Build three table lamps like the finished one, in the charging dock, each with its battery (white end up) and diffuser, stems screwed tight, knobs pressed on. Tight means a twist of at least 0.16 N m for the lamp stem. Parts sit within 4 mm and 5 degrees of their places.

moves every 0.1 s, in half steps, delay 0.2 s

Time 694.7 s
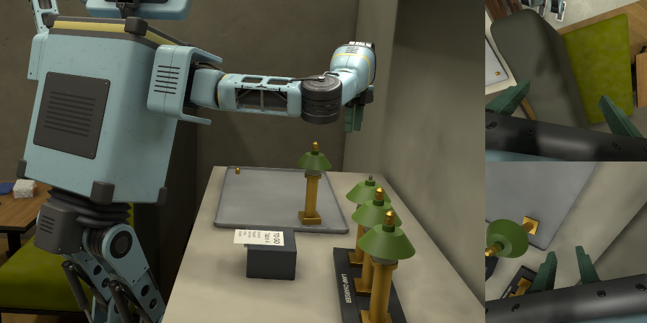C516 R584571600500600500574500568031e549538535 L407540698500600500416500554110e333475678

R483522552505490504500
R473528567506488507500e513506539
R465534581505484509500
R454536595507480510500e515504558
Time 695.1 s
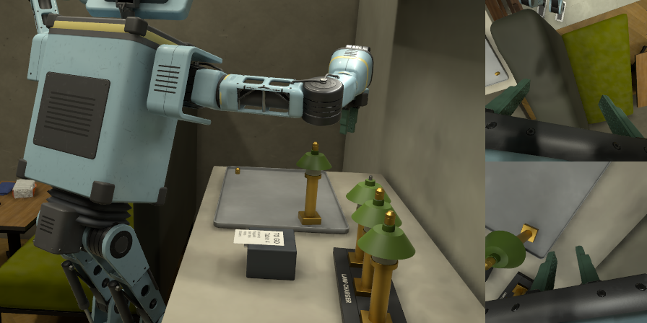C516 R581575610496600502568501573031e551540541 L407540698500600500416500554110e333475678

R442540605508478510500
R433538612508478510500e512502574
R419540617507476510500e508496583
R411540615505476509500e503492589
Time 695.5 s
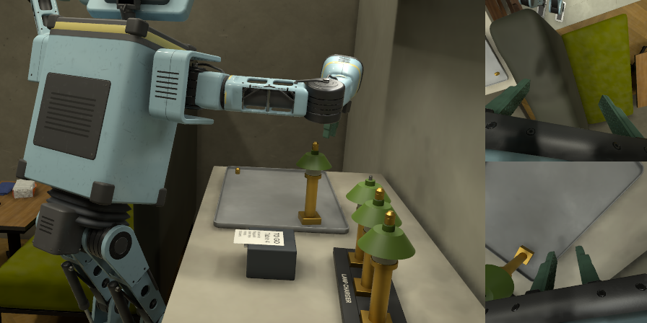C516 R568584633488599506556502583031e554541556 L407540698500600500416500554110e333476678

R400542615505474509500e497490596
R395542608503474508500e493486596
R390540599502476505500e485482599
R389538587501476503500e480476596
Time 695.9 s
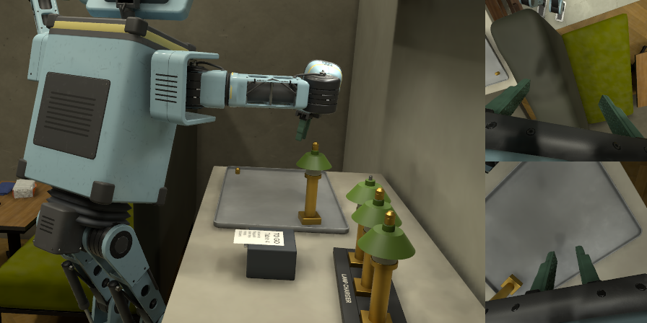C516 R548593657480598505539503592031e554539577 L407540698500600500416500554110e333475678

R394532576502478501500e472470593
R399540566499480497500e466472592
R409532559501482494500e460464585
R419538546499484493500e456464581
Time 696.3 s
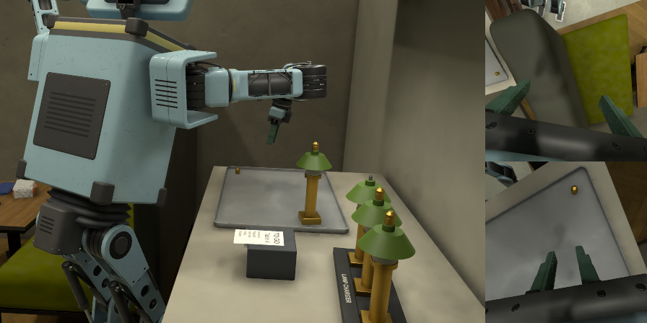C516 R524600674480598502523503597031e548533598 L407540698500600500416500554110e333475678

R431532539500484491500e453464573
R444528531501486489500e450464565
R455528525501490489500e452466557
R466524522501492489500e453470549
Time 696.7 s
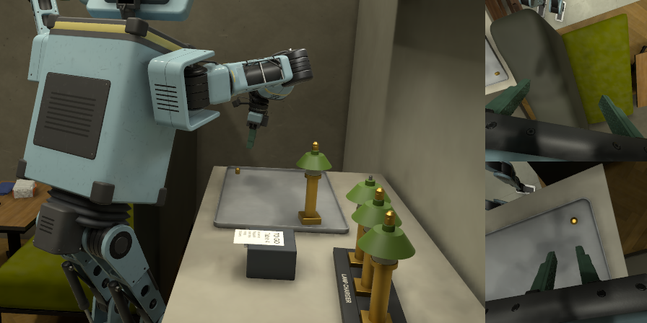C516 R509608682486599499512503599031e537526614 L407540698500600500416500554110e333475678

R475522517501492489500e456474542
R483512517503494488500e460472534
R488516512501494489500e465482528
R492508512502496492500e470484521
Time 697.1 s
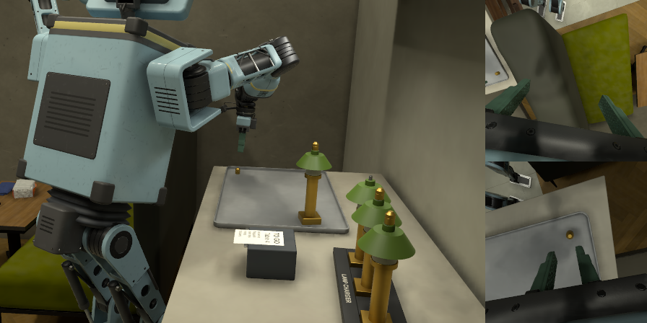C516 R503613686495600499506501600031e528520623 L407540698500600500416500554110e333476678

R496502509503498495500
R498504504502498496500
hold
hold
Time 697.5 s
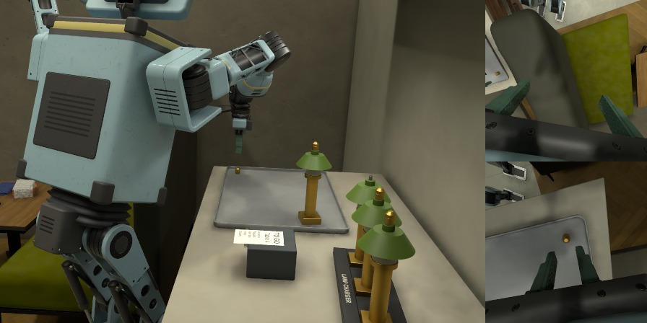C516 R502614688499600500504500600031e523517627 L407540698500600500416500554110e333475678

R500502500
R500508500
R500514500498500499503
R500522500e505524503
R500530500500500500495e513538500
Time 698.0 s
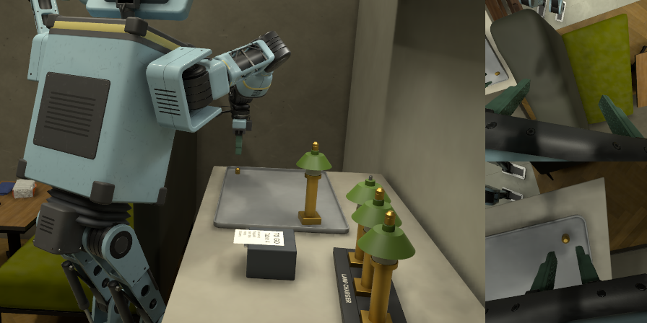C516 R502615688500600500504500600032e523519627 L407540698500600500416500554110e333475678

R500538500e514546498
R500538500e512544499
R500536500
R501530498e506532501
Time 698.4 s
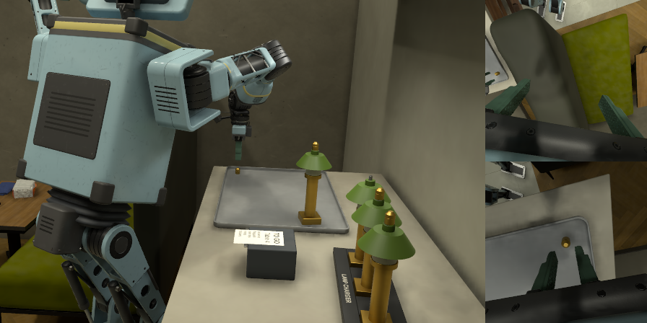C516 R502622689500600500504500600029e525527627 L407540698500600500416500554110e333475678

R502518501501500498500
R501516498
hold
hold
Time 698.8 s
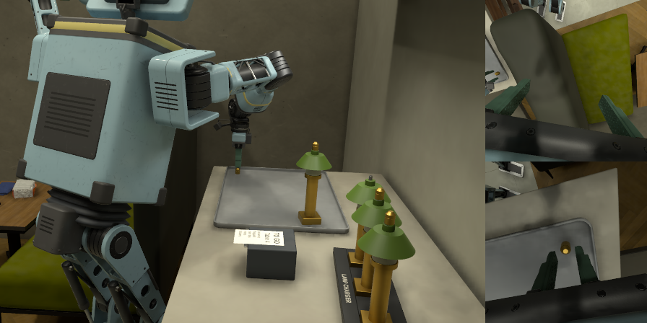C516 R502628688500600500504500600029e526532627 L407540698500600500416500554110e333476678

hold
R500502500
R500506500
R502510501
R500512500
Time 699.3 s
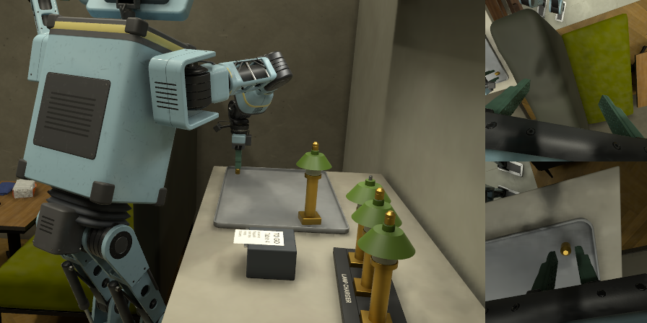C516 R502628688500600500504500600029e526532627 L407540698500600500416500554110e333476678

R501510498
R501510498
R501510498
R501510498e504514495
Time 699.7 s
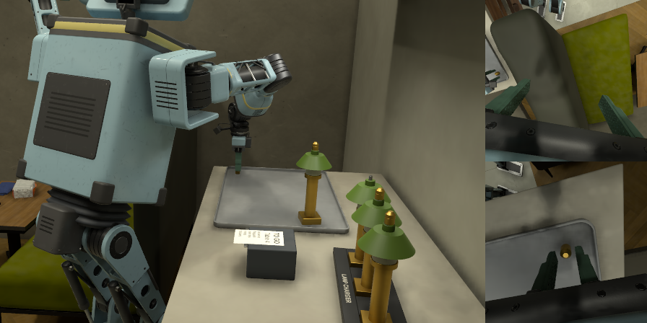C516 R502631688500600500504500600029e526534628 L407540698500600500416500554110e333476678

R501508498
R500510500e507518494
R500508500
hold
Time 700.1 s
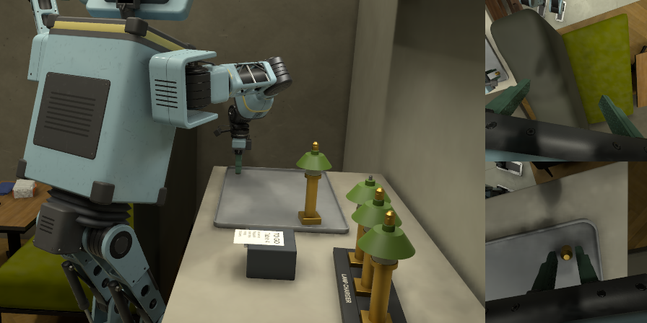C516 R502632688500600500504500600029e526537627 L407540698500600500416500554110e333476678

hold
hold
hold
R500500500500500500471
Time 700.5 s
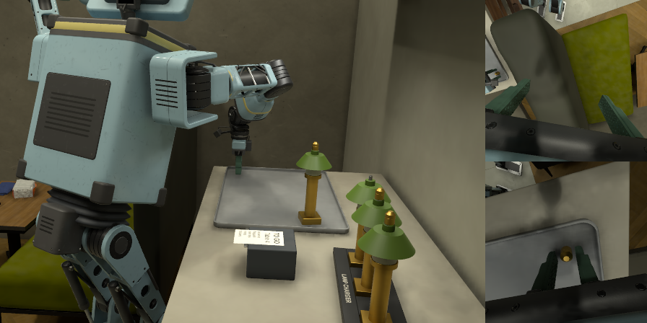C516 R503633688500600500504500600029e527538627 L407540698500600500416500554110e333476678

hold
hold
hold
hold
hold
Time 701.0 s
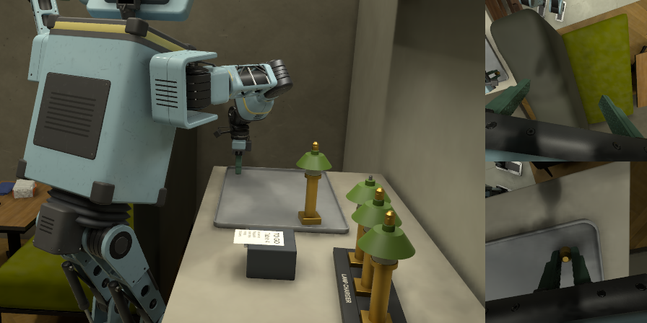C516 R503633688500600500504500600017e527538627 L407540698500600500416500554110e333476678

R500488500500504500500
R498472499500506500500
R497454501500508500500
R497442501500512500500
R500426500499514502500
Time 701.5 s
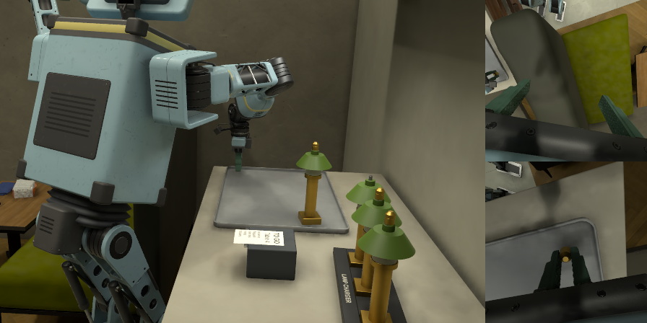C516 R502628688500600500508500600017e528534626 L407540698500600500416500554110e333476678

R501412498499516502500
R510404489500520500500
R521406479500520500500
R538420460500520500500e529444447
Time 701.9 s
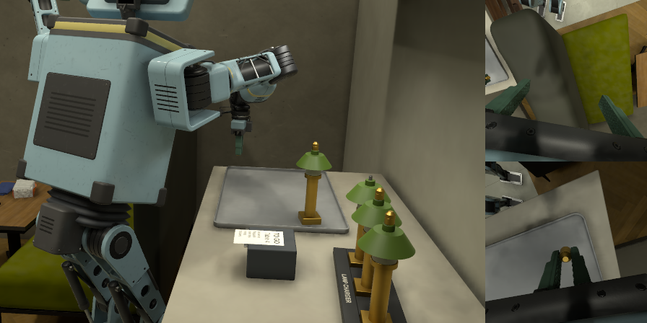C516 R503610687500600500520500598017e530523622 L407540698500600500416500554110e333476678

R550434444500522500500
R560454433497520501500
R566470429497520501500
R570476429500520500500
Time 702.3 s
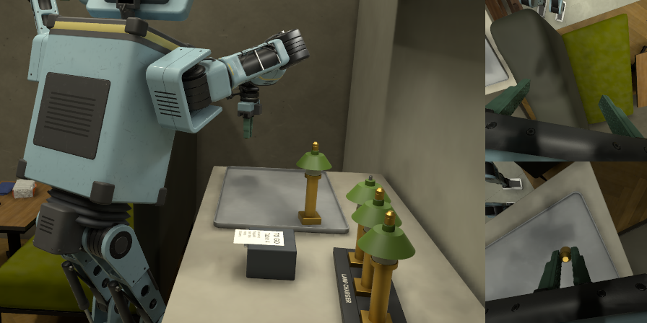C516 R513595676500600500535500594017e538513608 L407540698500600500416500554110e333476678

R569478426500520500500e534484412
R568480424498520499500e533498410
R568482426498520499500
R570486425498522499500
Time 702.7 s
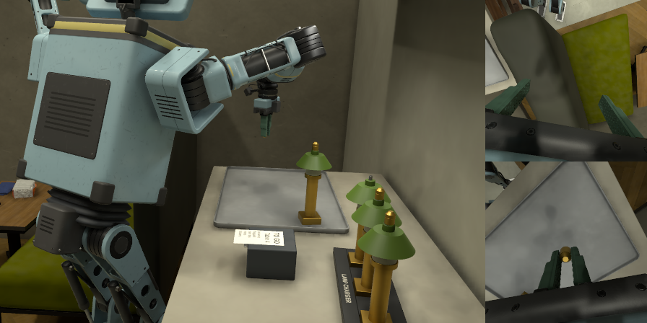C516 R528590660500600501549499587017e546511589 L407540698500600500416500554110e333475678

R570482425500522500500e521520406
R568480424500520500500e520536405
R569478422500520500500
R571480423498520499500
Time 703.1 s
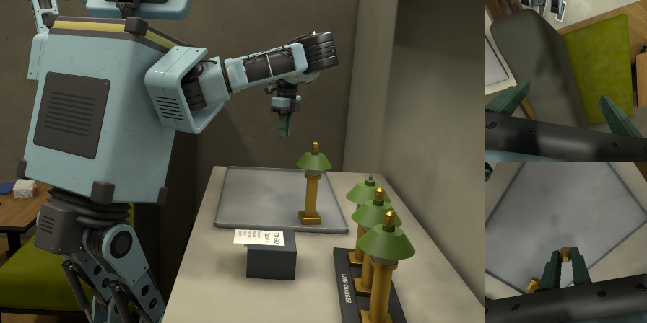C516 R543586644500600501562500578017e552517568 L407540698500600500416500554110e333475678

R572476425498520499500
R571480423498520499500
R568480424500520500500
R568482424500522500500
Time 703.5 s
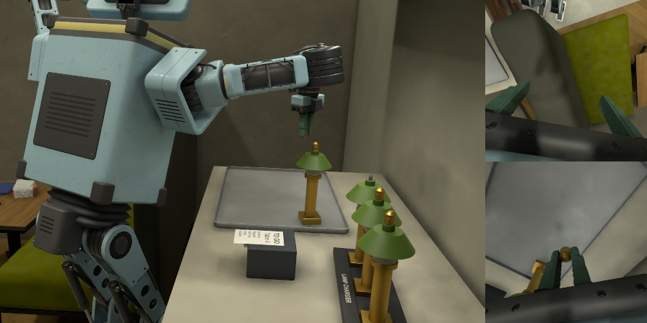C516 R558582627500600500573500568017e552523550 L407540698500600500416500554110e333476678

R568482424500520500500
R564482419498520499500
R557482414498520499500
R548484410498520499500
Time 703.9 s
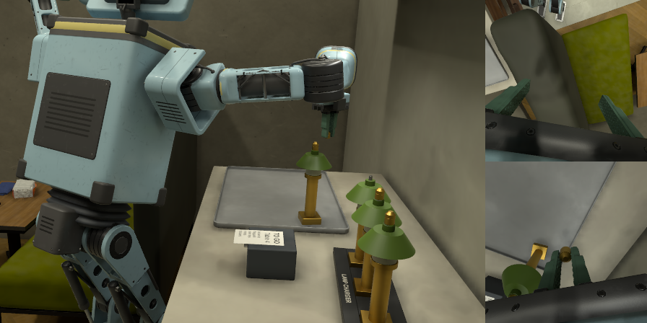C516 R573578610500600501583500556017e549529537 L407540698500600500416500554110e333476678

R541486407500522500500
R531488404500520500500
R522490400498520499500
R511492399498520499500
